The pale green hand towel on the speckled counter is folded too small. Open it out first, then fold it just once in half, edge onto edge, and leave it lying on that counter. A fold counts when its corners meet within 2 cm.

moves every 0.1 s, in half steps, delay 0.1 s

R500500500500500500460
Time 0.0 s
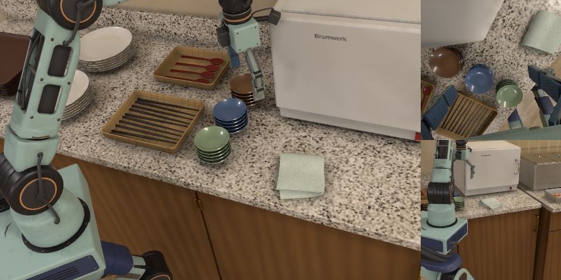C543 R493681488499600499533500406138e424585440

R508506486500506500460
R520514466500514500460
R532522443500522500460
R540526431500528500460
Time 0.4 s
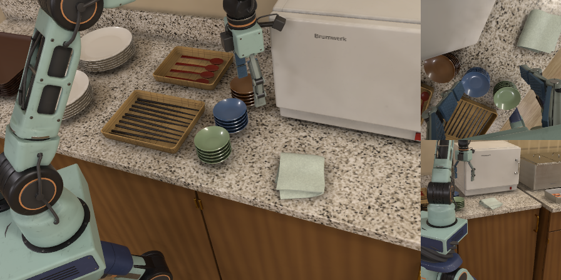C543 R496683483499600499526500404108e425585439

R542530423500530500460
R546532420502532500460
R544532422500532500460
R544532420500532498462
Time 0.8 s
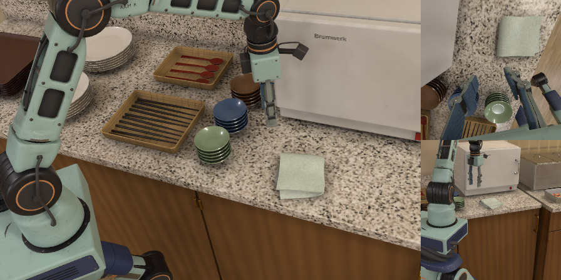C543 R505690466499600500503500400050e429586435

R544532420500532498500
R542534421500534498500
R536546436500528500500
R526558454500516500500
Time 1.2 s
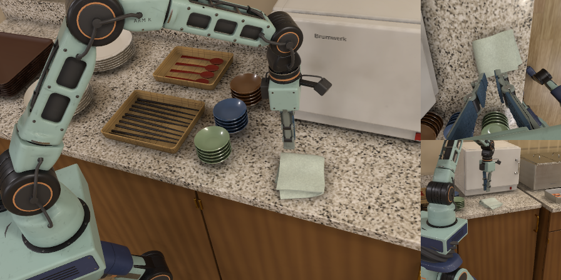C543 R514698449500600500478500402019e435590431

R515558475
R506552489500502498500
R502534500
R500512502
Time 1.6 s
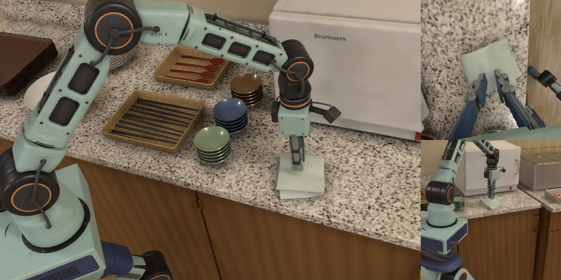C543 R517710444499600500473500404019e442595431

hold
hold
hold
R500504500
R500508500
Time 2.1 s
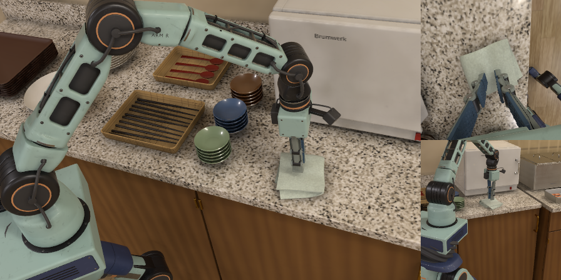C543 R517710444500600500474500404019e442595431

R500512500
R500512500
R498510500
R500510500
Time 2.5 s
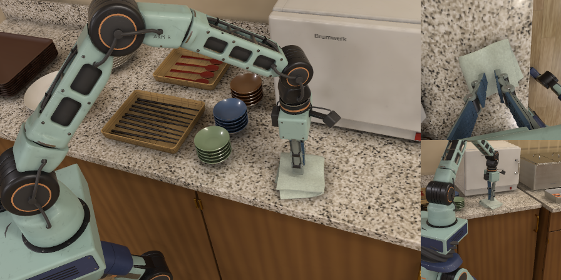C543 R517712444500600500474500404019e443596431

R500512500
R500512500
R500510500
R500510500
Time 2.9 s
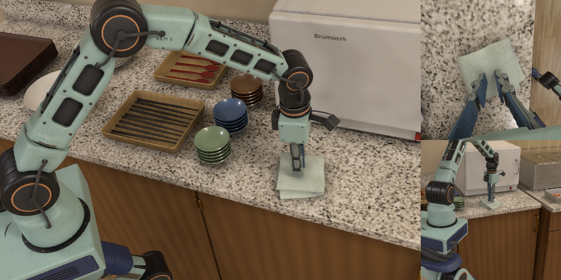C543 R517715444500600500474500404019e444597432

R500512500
R500512500
R500512500
R500500500
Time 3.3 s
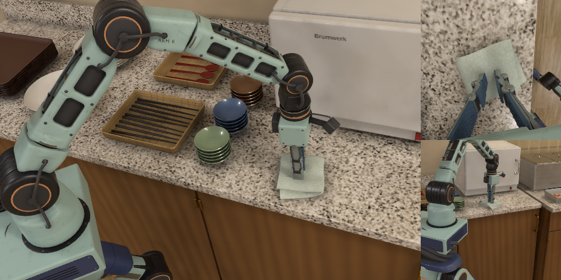C543 R517717444500600500474500404019e445598432

hold
hold
hold
hold
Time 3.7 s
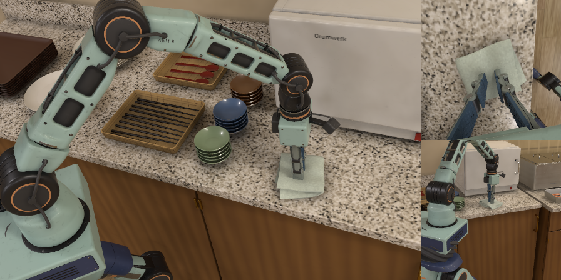C543 R517717444500600500474500404019e444598432

hold
R477502507498506500500
R454502515498514500500
R441502522500518500500
R441502520500518500500
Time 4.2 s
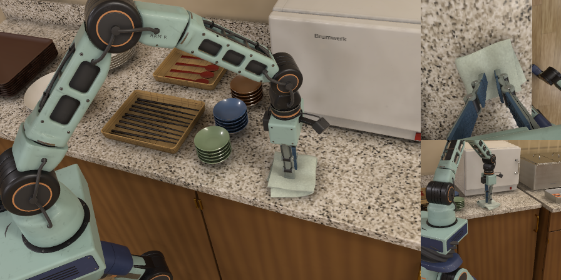C543 R511717446501600500467500406019e441595433

R448502516500514502500
R460502514500510502500
R479502508
hold
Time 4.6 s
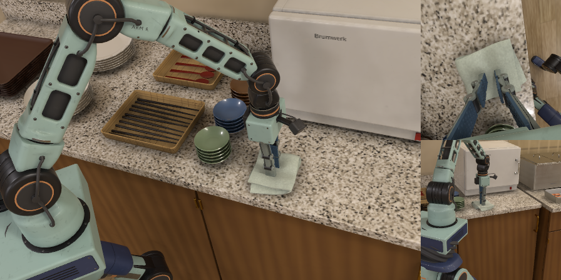C543 R501717449501600500458500409019e435590435

hold
hold
R499476496498500502540
R497454486502500500540
R496460458517500493540
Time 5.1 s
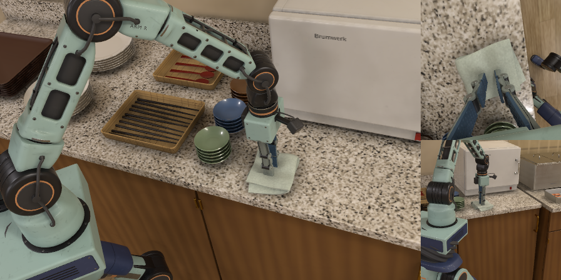C543 R501715449500600499458499409022e433589435

R493482434530500488500
R494506440524500489500
R495520466511500494500
R498518488504500499500
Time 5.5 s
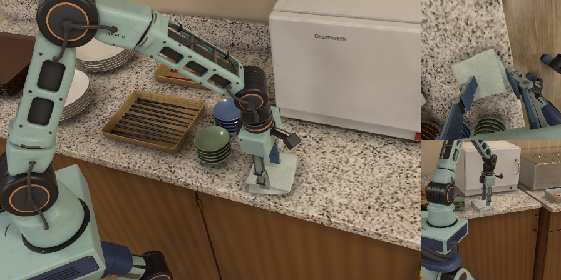C543 R499710438507599515458516411062e429582421

R501506494
hold
hold
R500502500
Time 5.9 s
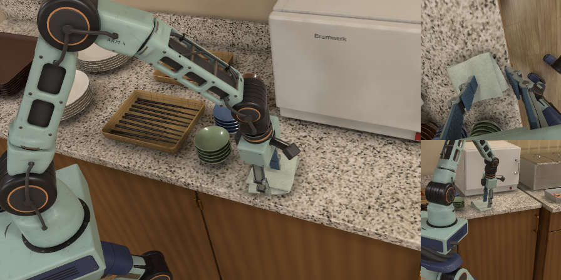C543 R499713437507598517459518411062e430583419

R500506500
R500510500502500498500
R500510500
R500510500
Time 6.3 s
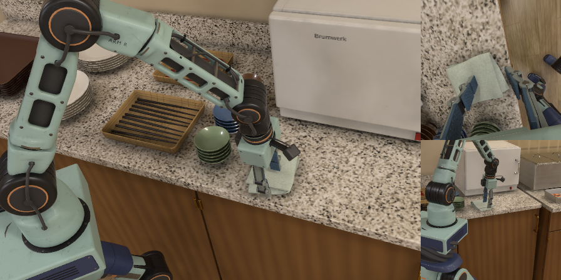C543 R499714437508598517459519411062e431583419

R500512500
R500512500
R500510500
R500512500
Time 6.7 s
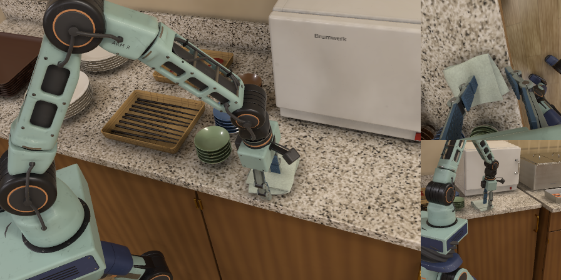C543 R499716437508598517459519411062e432584419

R500512500
R500512500
R500512500
R500512500
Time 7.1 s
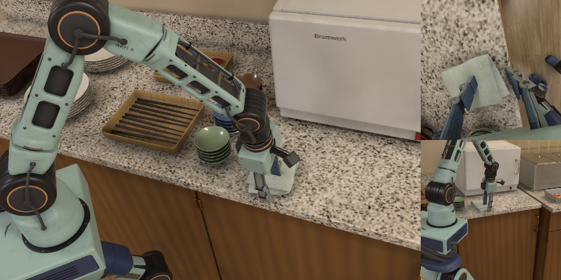C543 R499719437508598517459519411062e434585419

R500500500
hold
hold
hold
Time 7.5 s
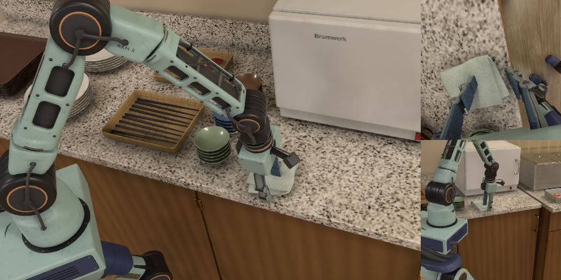C543 R499719437508598518459519411062e434585419

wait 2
R500502500500500500460
R500504500498500500460
R500504500498500500460
R500506500498500500490
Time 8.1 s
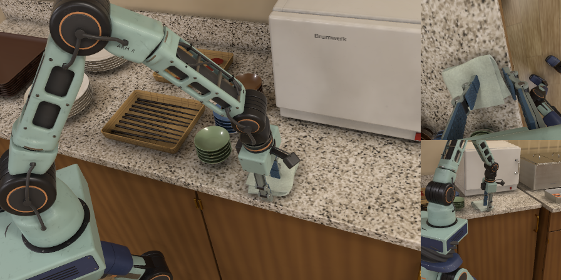C543 R499719437509598517459519411046e434585419

R498508498498500502490
R498510500498500502490
R498508502498500502490
R498506500498500500490
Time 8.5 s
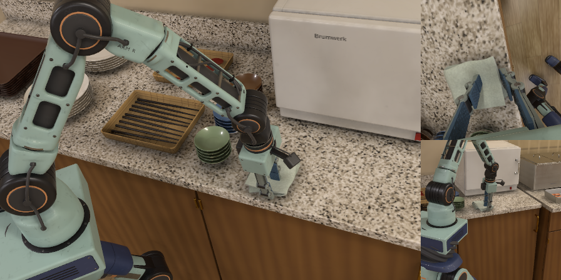C543 R499719437508598517459519411042e434585419

R498508500500500500490
R496508501500500502490
R498508500498500502490
R498508500498500502490
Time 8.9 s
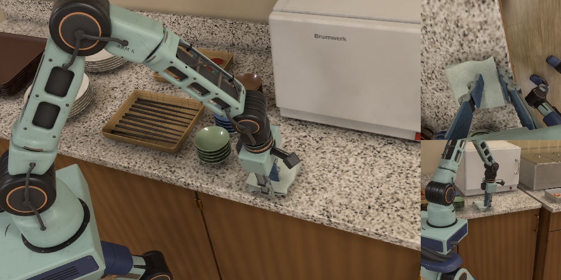C543 R499719437509598518459520411033e434585419

R496508499498500502490
R495510497498500502490
R496510499498500502490
R498510498498500502493
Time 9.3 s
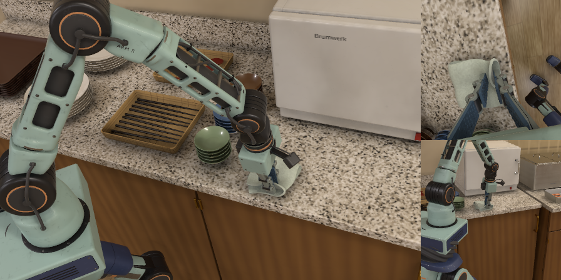C543 R499719437509598518458520411013e434585419

R497508496498500502494
hold
R495488495
R494462491496498501500
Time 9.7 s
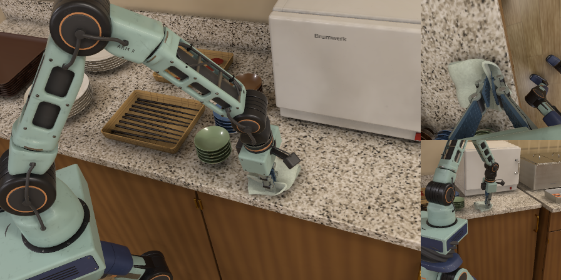C543 R499719437508598518458520411005e434585419

R497440496
R501428506498500502490
R508428519
R514434530
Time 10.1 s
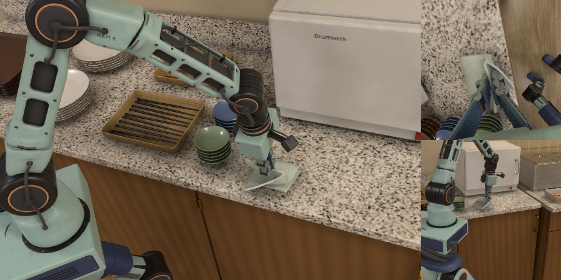C543 R499705437507598516459518411003e427581419

R519446543
R525454556
R529474564
R531494567
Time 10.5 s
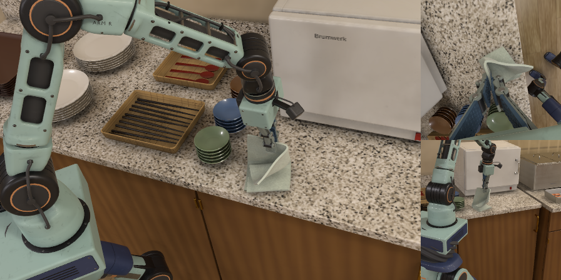C543 R504694447507598516459517411003e424579422

R531516567
R529530564
R525540556
R524550552
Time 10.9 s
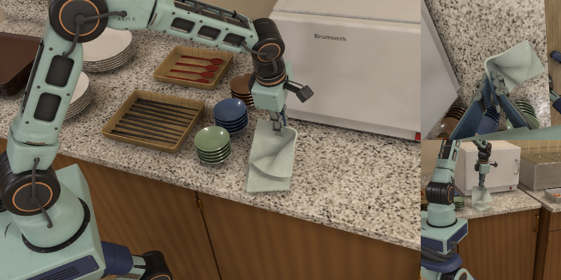C543 R510698462506599516459517411003e430585429

R521560543
R517564537
R514558530
R510546522
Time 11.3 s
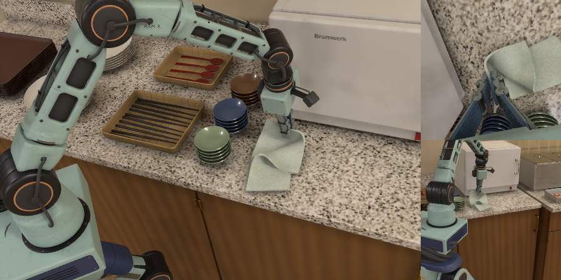C543 R514711471507599516459517411003e438593435

R507528513
hold
R500500500
hold
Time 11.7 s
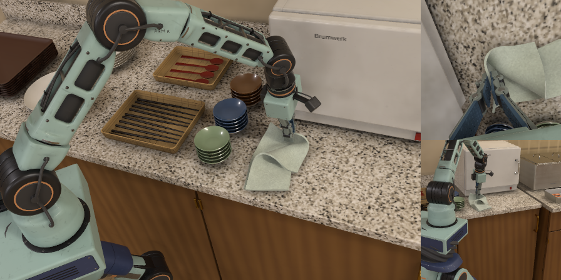C543 R515716473507598516459518411003e441597438

R500502500500500500540
R500500498500500500540
R500500498500500500540
hold
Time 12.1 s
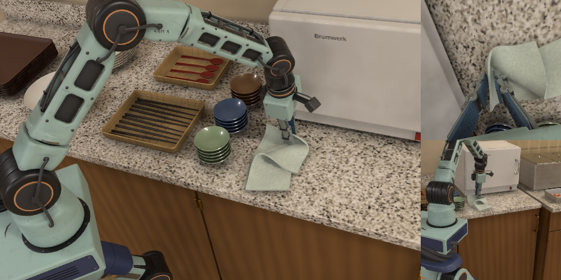C543 R515716473507598516459518411021e441597438

hold
hold
hold
R503498506
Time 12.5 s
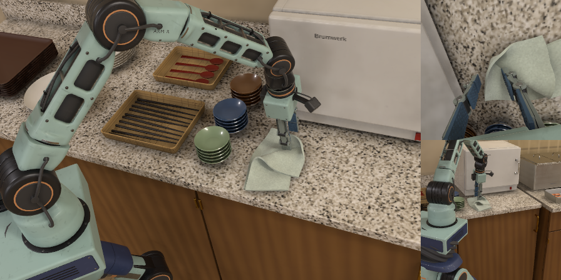C543 R515716473507598516459518411047e441597437

R505496513
R507488515
R507474513
R505454513
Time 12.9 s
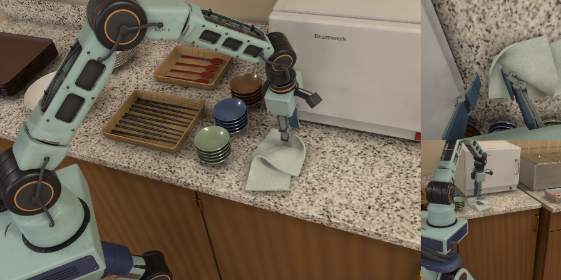C543 R517714475507598516459518411047e441598438

R502438512
R504440509
R503450506
R503472504
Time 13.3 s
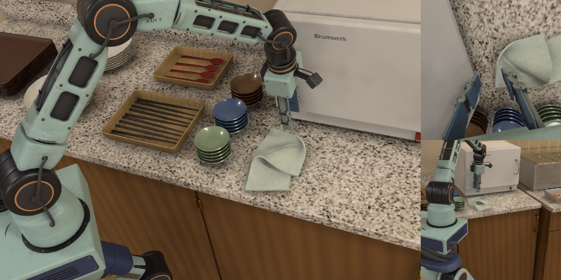C543 R517702478507598516459518411047e438595438

R500488502
hold
hold
R493506475496496501500
R483514446494494501500
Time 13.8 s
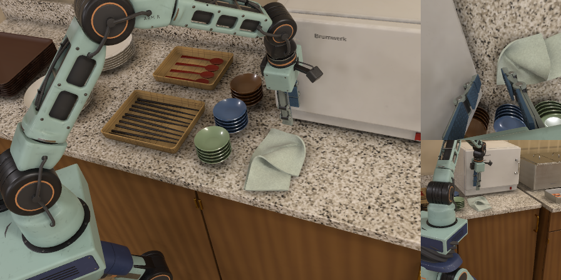C543 R518699478507598516459518411047e437594438

R477518425493494503500
R473520414491492504500
R471522416491492504500
R475526425491492504500
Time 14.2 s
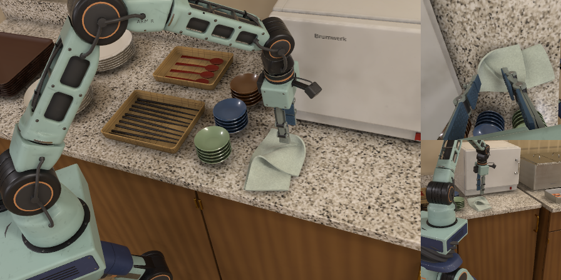C543 R513703463505599511463512408047e436590433

R484534448493494503500
R493536473
R496522491
R498508498
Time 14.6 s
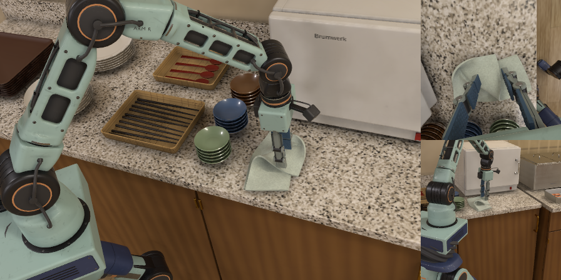C543 R509710451503600507467507406047e436590430

hold
hold
hold
R500504500
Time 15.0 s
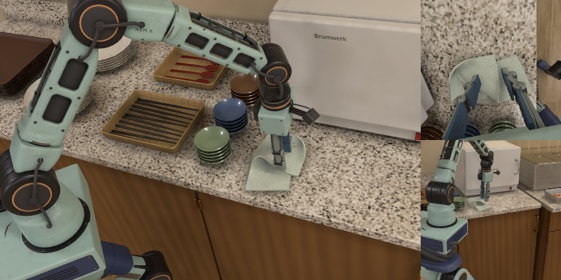C543 R509711451502600507467507406047e436590430

R500510500500502500500
R500512500
R500510500
R500510500
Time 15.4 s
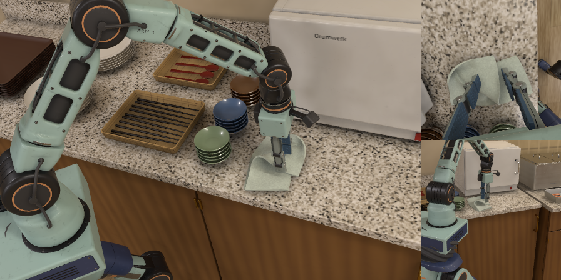C543 R509713451503600507466507406047e437591431

R500512500
R500512500
R500512500
R500512500
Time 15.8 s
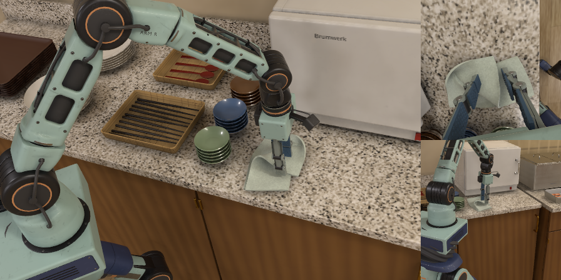C543 R509715451502600507466507406047e438592431

R500512500
R500510500
R500510500
R500510500
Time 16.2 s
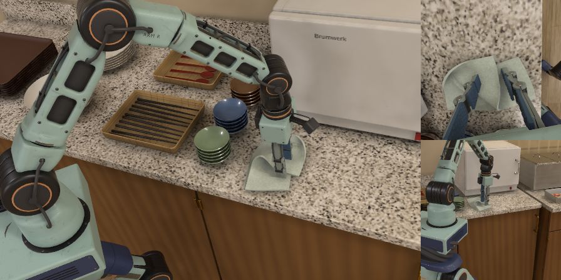C543 R509718451502600507466507406047e439593431

R500512500
R500500500
hold
hold
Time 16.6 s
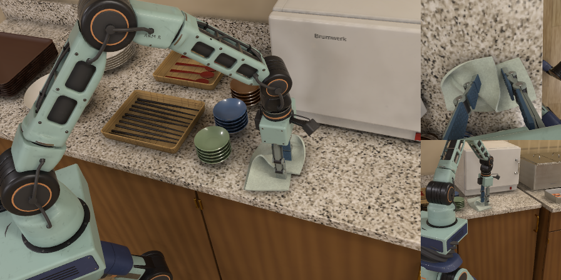C543 R509718451502600507466507406047e440593432

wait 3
R500502500500500500460
R500502500498500500490
R500500500498500500490
R500500500500500500490
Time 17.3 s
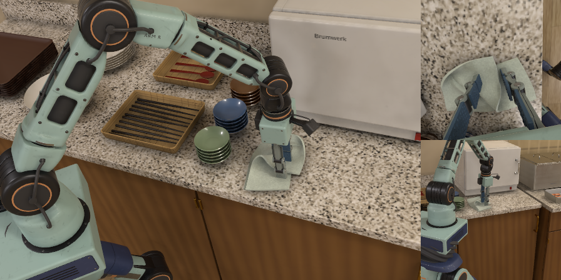C543 R509718451502600506466507406038e440593432

R500502500500500500490
R500502500500500500490
R500500500500500500490
R500500500500500500490
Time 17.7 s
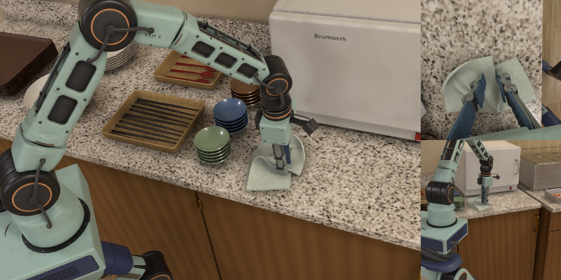C543 R509718451502600506466506406021e440593432

R500502500500500500492
R500502500500500500494
R500502500500500500495
hold
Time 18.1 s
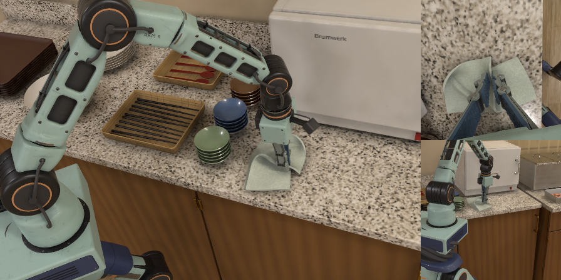C543 R509718451503600506466507406005e439593432

hold
R497506496
hold
R498504498
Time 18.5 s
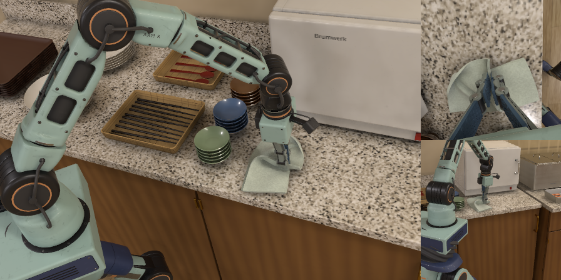C543 R509718451503600506466507406003e439593432

R500486502498484500500
R501462506498466498500
R501452514499454496500
R502458522499448496500
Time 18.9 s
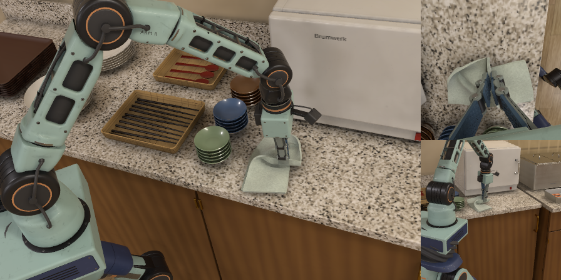C543 R509712452503600506482507402003e438592431

R501472528499448496500
R500478533499446496500
R496482533499446494500
R497488535499446494500
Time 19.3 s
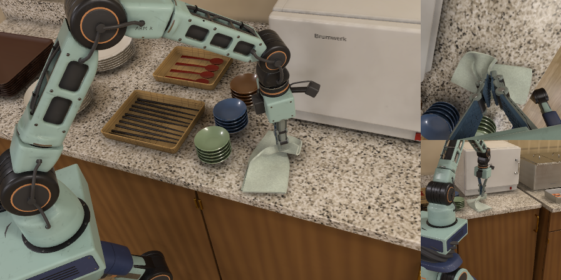C543 R509706459503600507523506403003e436589429

R493496536499446496500
R492502534499446496500
R492506532499446494500
R490510532499446494500
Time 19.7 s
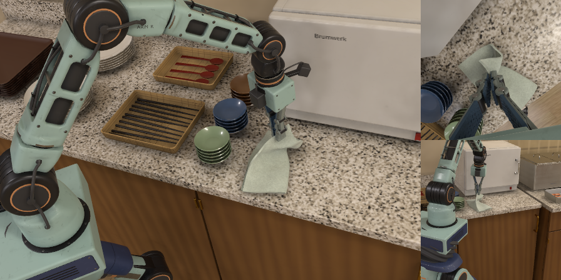C543 R508705466504600508560504420003e437590428

R488522535499450496500
R485534540499458496500
R484540536499466496500
R485538529500472498500
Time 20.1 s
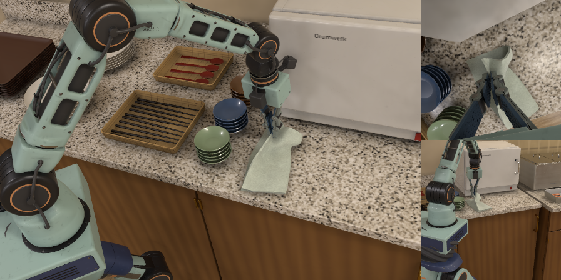C543 R505711474504600509584501446003e439592430

R492524514500484498500
hold
R498500502
hold
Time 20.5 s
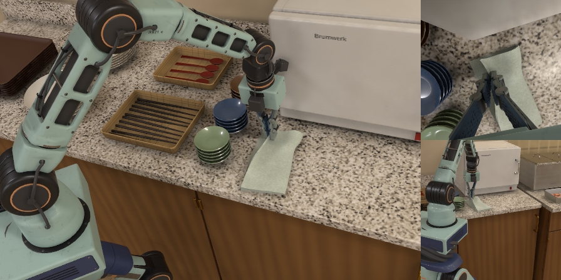C543 R503715477504600509589500455003e440594432

hold
hold
R500500500500500500540
R500500500500498500540
R500500500500498500539
